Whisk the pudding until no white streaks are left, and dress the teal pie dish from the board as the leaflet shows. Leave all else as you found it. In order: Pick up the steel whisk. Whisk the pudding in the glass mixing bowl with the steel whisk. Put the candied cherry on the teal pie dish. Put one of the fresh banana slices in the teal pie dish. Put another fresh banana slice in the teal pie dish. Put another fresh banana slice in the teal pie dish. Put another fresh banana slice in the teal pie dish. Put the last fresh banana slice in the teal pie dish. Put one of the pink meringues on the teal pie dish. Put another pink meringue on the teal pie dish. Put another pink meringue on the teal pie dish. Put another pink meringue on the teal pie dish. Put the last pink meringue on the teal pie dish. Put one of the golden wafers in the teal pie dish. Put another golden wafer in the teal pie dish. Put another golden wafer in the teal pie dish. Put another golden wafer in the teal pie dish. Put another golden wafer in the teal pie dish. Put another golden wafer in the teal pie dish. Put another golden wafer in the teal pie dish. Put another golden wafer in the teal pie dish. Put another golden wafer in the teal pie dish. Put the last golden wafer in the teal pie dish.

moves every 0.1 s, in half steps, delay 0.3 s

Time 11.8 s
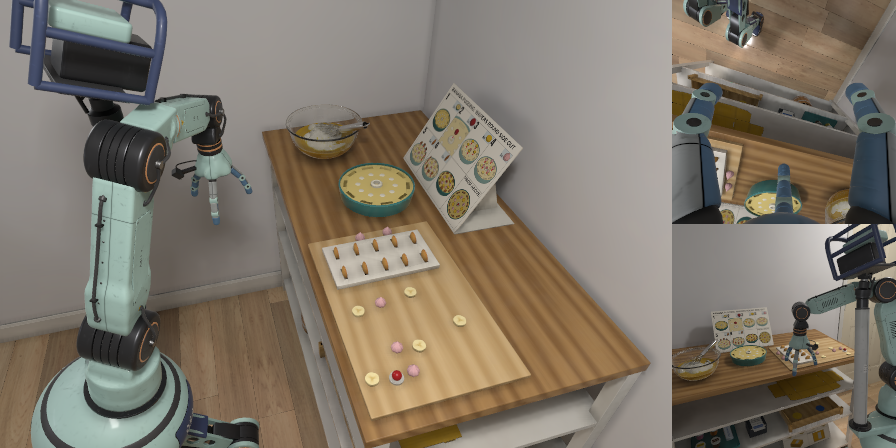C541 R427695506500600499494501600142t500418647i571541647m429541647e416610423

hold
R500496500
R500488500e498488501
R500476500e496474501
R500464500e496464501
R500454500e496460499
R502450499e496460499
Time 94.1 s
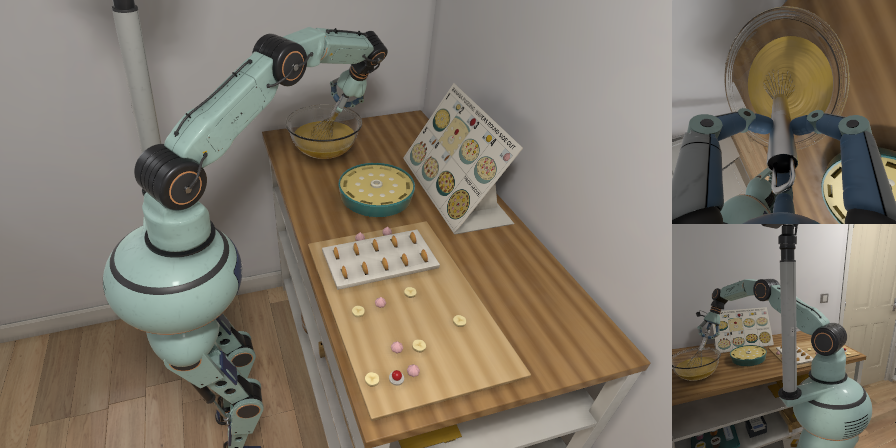C541 R507687621465587536560550438019t500479631i514508632m487508632e469615538

R511546488491500490500
R508540491491500492500
R505532494491500492500
R503522497494500494500t500506499i492491492m509492492
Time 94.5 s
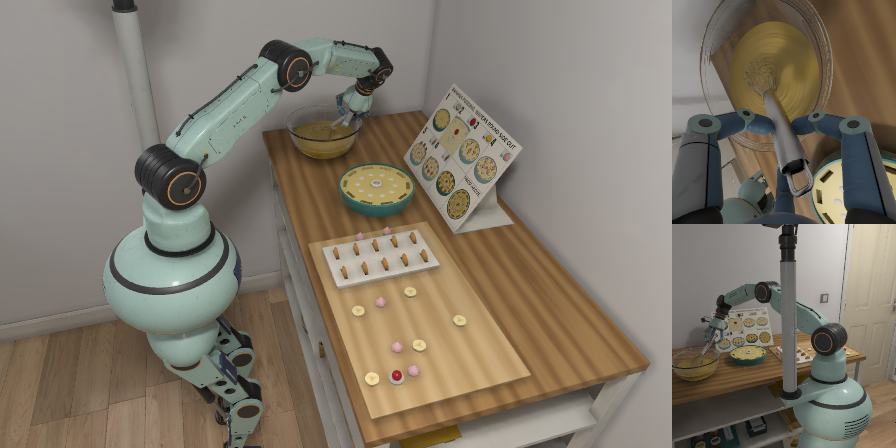C541 R511697616467588535561548437021t500478630i515509633m487509633e472618537

R502512499496500495500m510491491
R502506499497500497500
R500502500t500505501i489495492m512492490
hold
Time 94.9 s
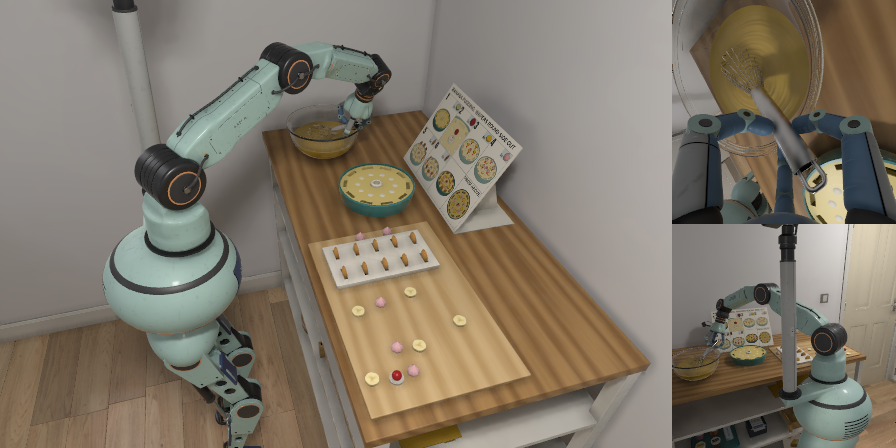C541 R513703615470590531563543435022t500479628i516508633m484510634e472620538

hold
Rt500502500i494497496m507496495
Rt500499500i500499500m500499500
Rt500497500i502500500m498501500
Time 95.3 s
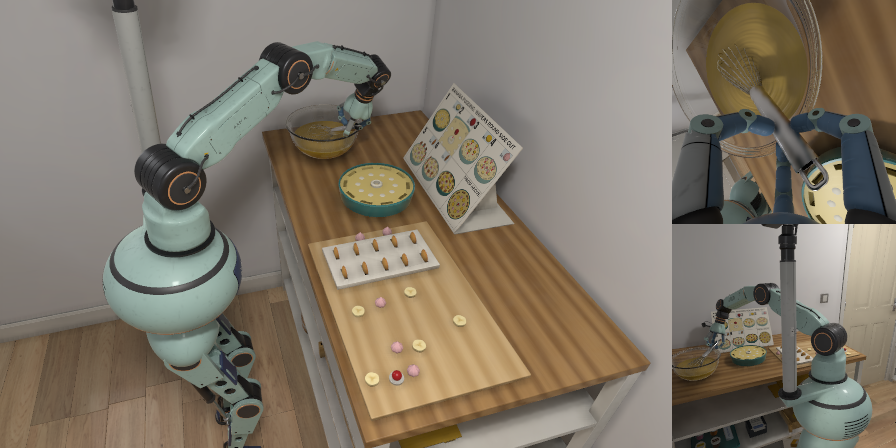C541 R513704615471591530563542435022t500480629i517507633m483509634e472620538

Rt500495501i503502500m497502500
R500500500t500491502i511508499m489507499
Rt500492503i511509499m488508498
Rt500495502i507506499m493505498
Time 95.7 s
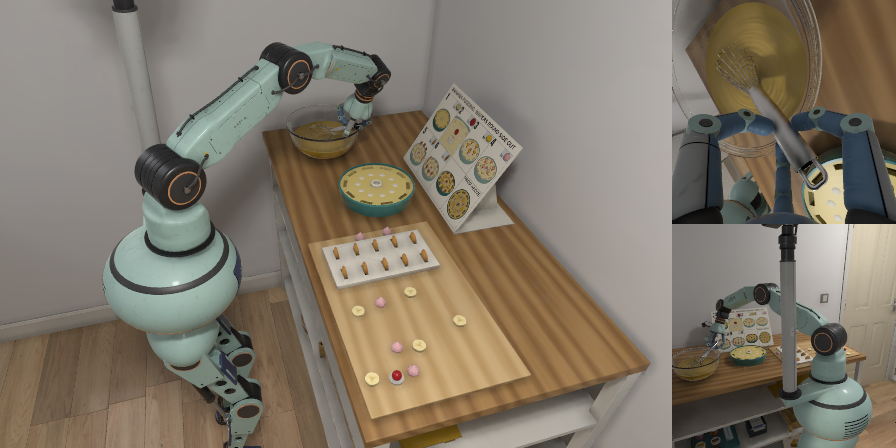C541 R513704615471591530563542435026t500478629i519507634m482509635e472620538

Ri502502499m498501499
R502496499t500499501i499500500m501499500
R503492497
R506482492m501500500
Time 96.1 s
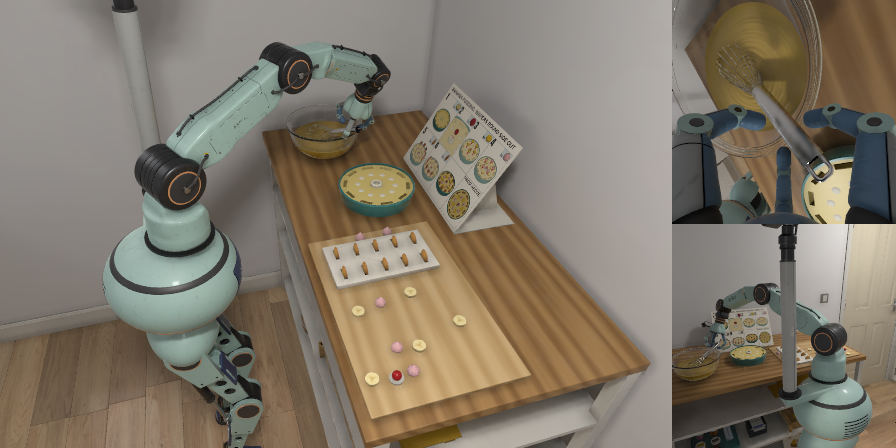C541 R513704615471591530563542435048t500470632i528515633m472516633e472620538

R509468489
R511456488
R513448488
R510442486
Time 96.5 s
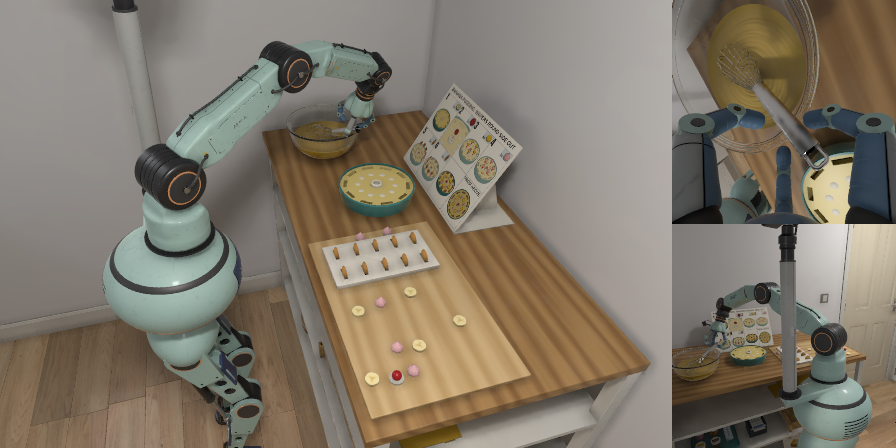C541 R514701614471591530563542435047t500469633i527515633m473516633e472619537

R510432486
R509426489
R506426494
R503436497
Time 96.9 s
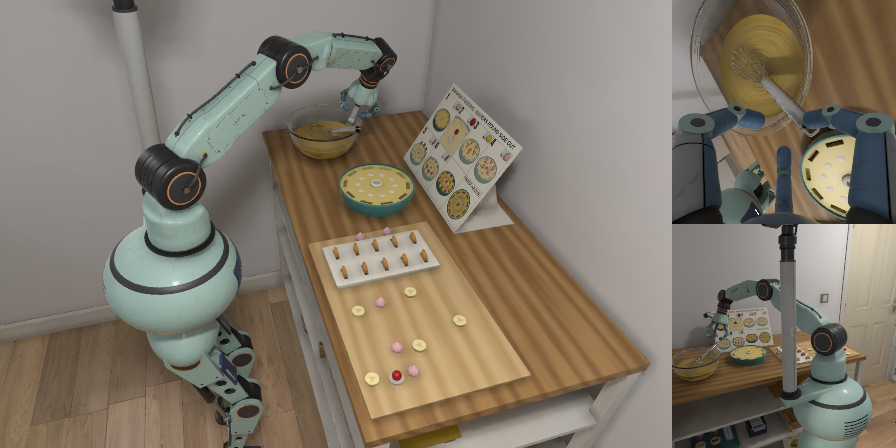C541 R516689611471591530563542435047t500469633i527515633m473516633e472615535

R501456497
R500474500
R500488500
hold
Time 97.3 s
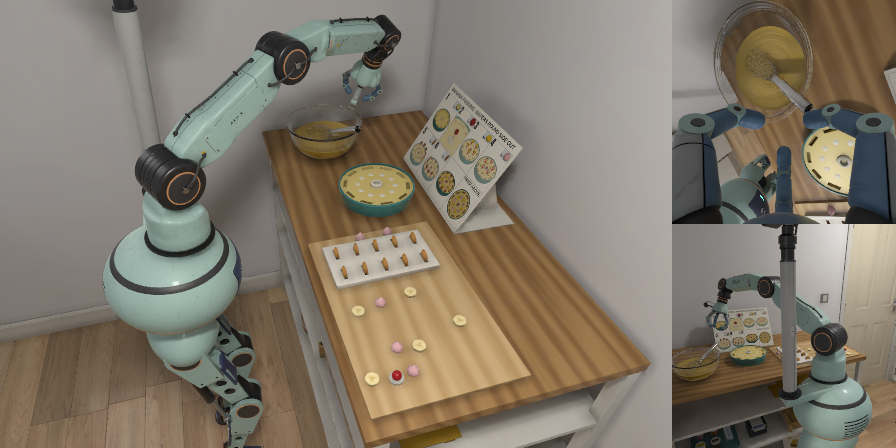C541 R518674610472591530563541435047t500469633i527515633m473516633e471612533

hold
hold
hold
Rt500494505i505503505m495503505
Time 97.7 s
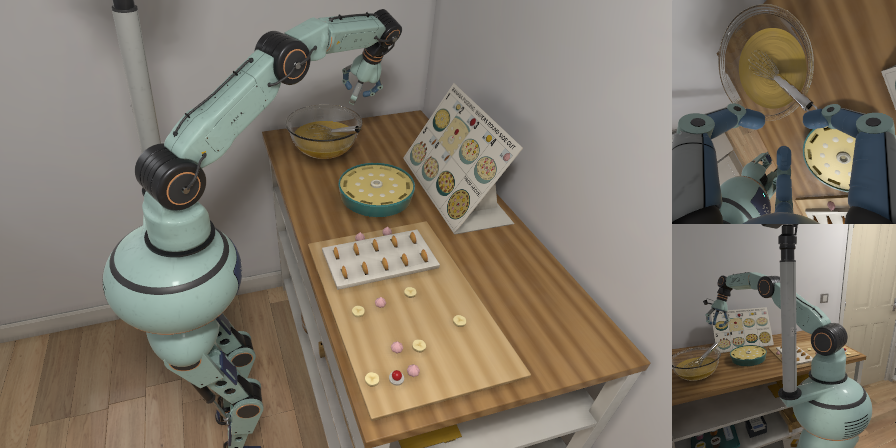C541 R518672610471591530563542435047t500469633i527515633m473516633e471612533

Rt500479513i518511513m482511513
Rt500461514i529517514m471517514
Rt500460508i533520508m467519508
Rt500472501m477513502
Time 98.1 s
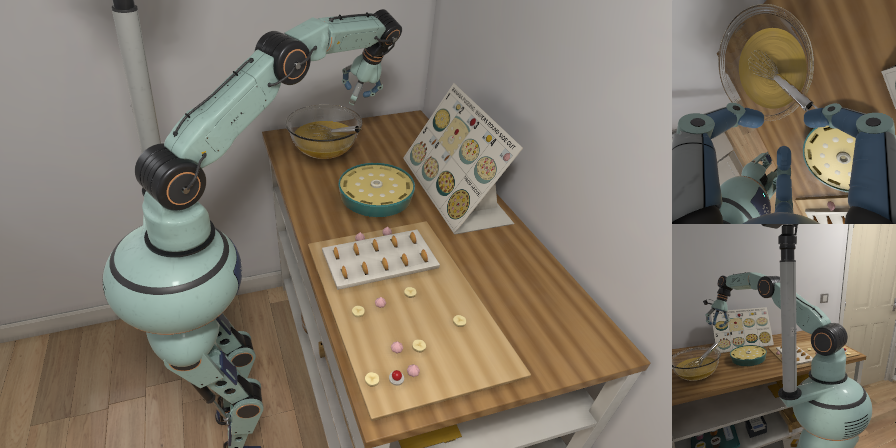C541 R518672610471591530563542435054t500465636i530517636m470518636e471612533

Rt500486499i516509499m484509499
Rt500494499
Ri504502499
R499502498t500505500i495497500m505497500
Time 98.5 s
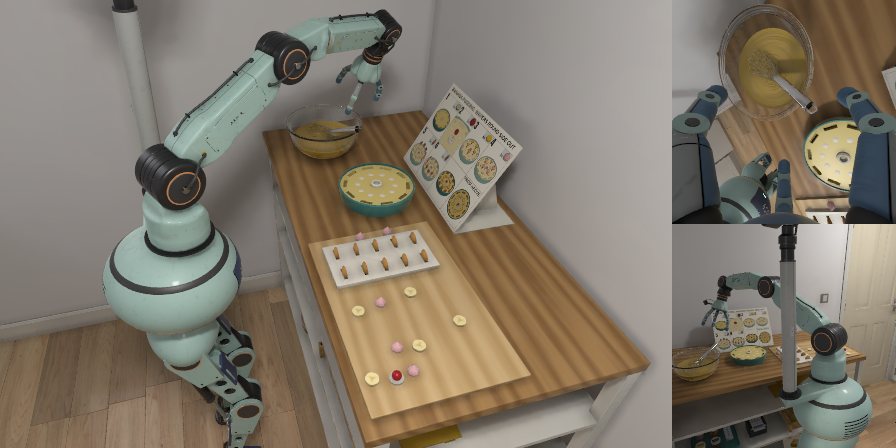C541 R518672610471591530563542435137t500421647i565538648m435538648e471612533

R501504483t500513500i490494500m511494500
R503508461497502499500i490495500
R503512430495504497500t500509499i491495499m508495499
R505518402493506498500t500506499i491495499m509495499
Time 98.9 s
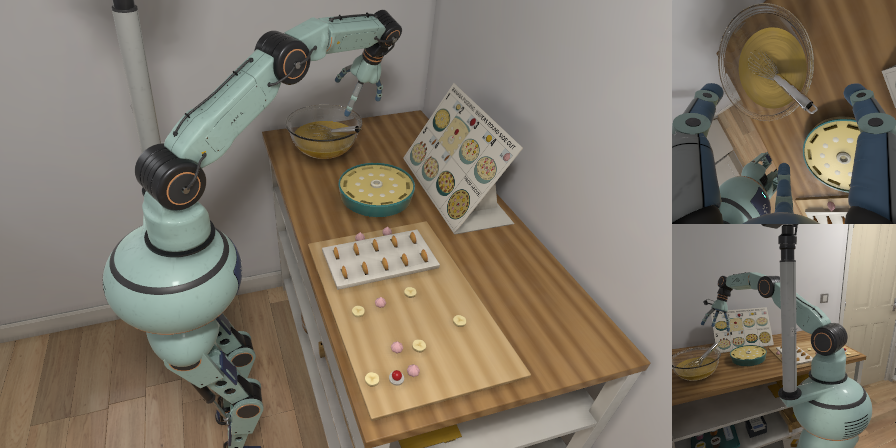C541 R518672609471591530563542435140t500421647i567539647m433539647e471611533

R505520388493506498500t500505500i491495500m509494500
R507522381492506496500t500506500i490494500m510494500
R507522381492506496500t500507500i489494500m510494500
R505522381491506499500t500508500i490494500m510494500
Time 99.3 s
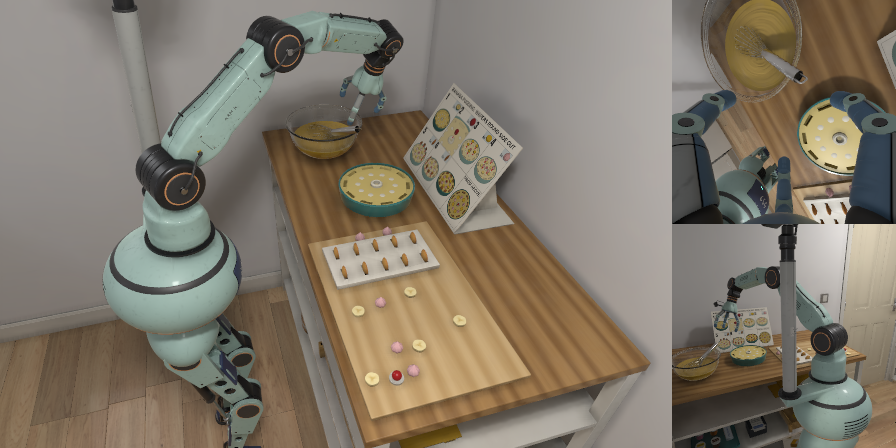C541 R519675592474592528562538431113t500434646i555532646m445532647e469601524

R506522383491506499500t500508500i490494500m510494500
R507522381491508497500t500508500i490494500m510494500
R507522381491508497500t500508500i490494500m510494500
R507522381492506496500t500508500i490494500m511494500
